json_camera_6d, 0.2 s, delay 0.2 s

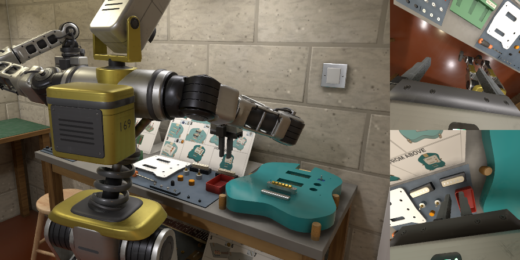R 111 89 1226, -1 97 25, 80 17 -58, 19. L -450 -149 1236, -1 97 26, 93 10 -34, 110. Base. Camera 503, 1 -97 -26
{"right": {"position": [0.111, 0.089, 1.226], "rotation": [0.605, -0.194, 0.773, 0.796, 0.165, -0.582], "gripper": 0.019}, "left": {"position": [-0.450, -0.149, 1.236], "rotation": [0.356, -0.236, 0.904, 0.934, 0.105, -0.341], "gripper": 0.110}, "base": [0.000, 0.000, 0.000]}

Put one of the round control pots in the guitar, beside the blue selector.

{"right": {"position": [0.020, 0.081, 1.255], "rotation": [0.616, -0.194, 0.764, 0.788, 0.171, -0.592], "gripper": 0.018}, "left": {"position": [-0.450, -0.149, 1.236], "rotation": [0.356, -0.236, 0.904, 0.934, 0.104, -0.341], "gripper": 0.110}, "base": [0.000, 0.000, 0.000]}
